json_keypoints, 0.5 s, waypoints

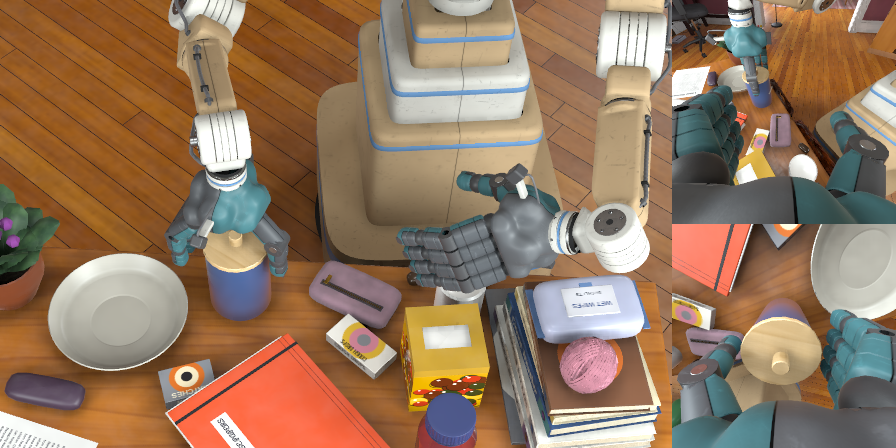R 480 -426 146, 1 0 -100, -44 -90 -1, 127, tips 0 -78 180, 43 75 184, 14 75 184, -14 75 184, -43 75 184. L 553 -103 293, -49 -75 -44, -83 55 0, 140, tips 0 84 181, 43 -82 184, 14 -82 184, -14 -82 184, -43 -82 184. Camera 1520 -363 1581, -60 6 -80, 7 100 2
{"right": {"points": [478.2, -425.8, 265.7, 512.3, -359.7, 146.2, 447.4, -491.9, 145.3], "thumb": [0.0, -78.4, 180.2], "index": [42.7, 74.7, 183.6], "middle": [14.2, 74.7, 183.6], "ring": [-14.2, 74.7, 183.6], "little": [-42.7, 74.7, 183.6]}, "left": {"points": [612.0, -12.9, 345.7, 485.9, -58.9, 292.8, 619.4, -147.2, 293.6], "thumb": [0.0, 84.3, 180.5], "index": [42.7, -81.6, 183.9], "middle": [14.2, -81.6, 183.9], "ring": [-14.2, -81.6, 183.9], "little": [-42.7, -81.6, 183.9]}}

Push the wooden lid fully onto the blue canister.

{"right": {"points": [471.8, -420.7, 357.3, 511.2, -359.7, 236.3, 445.7, -492.6, 238.8], "thumb": [0.0, -78.8, 180.2], "index": [42.7, 74.7, 183.5], "middle": [14.2, 74.7, 183.5], "ring": [-14.2, 75.3, 183.4], "little": [-42.7, 74.7, 183.5]}, "left": {"points": [611.9, -12.9, 345.8, 485.6, -58.8, 292.8, 619.6, -147.4, 293.7], "thumb": [0.0, 84.8, 180.3], "index": [42.7, -81.5, 184.0], "middle": [14.2, -81.6, 184.0], "ring": [-14.2, -81.5, 184.0], "little": [-42.7, -81.5, 184.0]}}
